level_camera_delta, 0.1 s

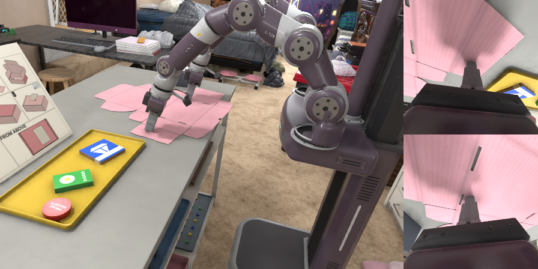R -14 465 1187, -22 98 -3, 13 0 -99, 0. L -131 464 886, -27 96 3, -9 1 -100, 0. Base. Camera 1283, 5 47 88, 100 -10 0

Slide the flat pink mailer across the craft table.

R506504496500497498500 L514504493499497497500 B500500500
